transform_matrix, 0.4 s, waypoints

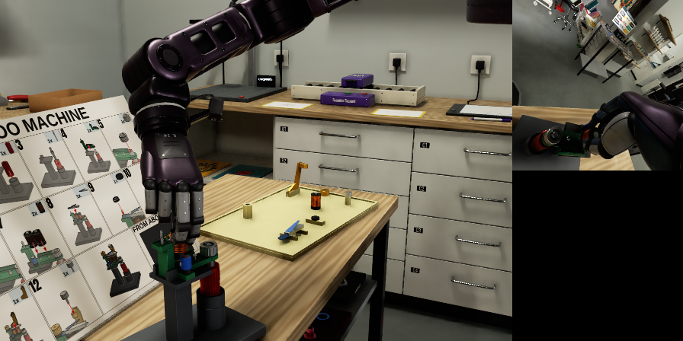R 481 65 155, 6 1 -100, -30 95 -1, 13, tips 14 22 105, 20 47 104, 4 48 100, -9 36 48, -18 35 43. Base. Camera 435 683 402, -6 -96 -27, -100 7 0
matrix: -0.950 -0.304 0.064 0.481 -0.304 0.953 0.007 0.065 -0.063 -0.013 -0.998 0.155; gripper: 0.013; thumb: 0.014 0.022 0.105; index: 0.020 0.047 0.104; middle: 0.004 0.048 0.100; ring: -0.009 0.036 0.048; little: -0.018 0.035 0.043
base: 0.000 0.000 0.000

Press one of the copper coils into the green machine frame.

matrix: -0.952 -0.303 0.049 0.479 -0.304 0.952 -0.014 0.060 -0.043 -0.028 -0.999 0.136; gripper: 0.000; thumb: 0.013 0.032 0.102; index: 0.019 0.047 0.104; middle: 0.005 0.049 0.104
